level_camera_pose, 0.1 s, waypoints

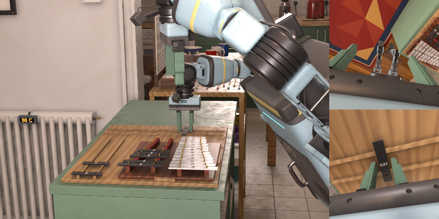R 60 568 1934, 0 100 0, -99 0 16, 30. L 16 234 1240, 0 100 0, -15 0 99, 110. Base. Camera 600, -1 25 97, 100 3 0
R515642734500600500401500516030 L504559560500600500485500599110 B500500500

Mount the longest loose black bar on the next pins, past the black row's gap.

R515642734500600500401500516000
